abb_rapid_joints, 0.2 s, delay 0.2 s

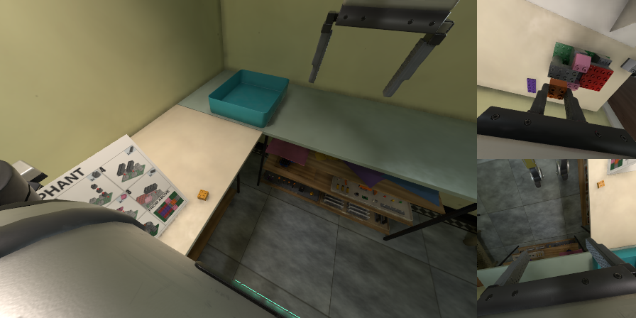R joints 104 11 -71 76 -81 114 -110, 444 -24 1219, 0 0 -100, 0 100 0, 110. L joints 74 134 -110 105 -99 51 -114, 54 640 913, 0 21 -98, -100 -1 0, 30. Torso joints 473. Base. Head 25 50. Camera 110 33 1342, 58 27 -77, 42 -91 0
T_ROB_R: MoveAbsJ [104.1,11.1,-70.5,76.4,-80.8,114.5,-110.4], vmax, fine, tool0;
T_ROB_R: g_MoveTo 110.0;
T_ROB_L: MoveAbsJ [73.9,134.0,-110.1,104.5,-99.4,50.9,-114.2], vmax, fine, tool0;
T_ROB_L: g_MoveTo 30.4;
Set_torso [473.2];
Set_base [0.0,0.0,0.0];
Set_head [25.1,50.0];

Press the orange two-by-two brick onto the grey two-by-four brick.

T_ROB_R: MoveAbsJ [104.1,11.2,-70.5,76.4,-80.8,114.4,-110.3], vmax, fine, tool0;
T_ROB_L: MoveAbsJ [73.6,138.0,-114.0,107.2,-101.1,46.9,-115.9], vmax, fine, tool0;
T_ROB_L: g_MoveTo 0.0;
Set_base [-0.1,0.0,0.0];
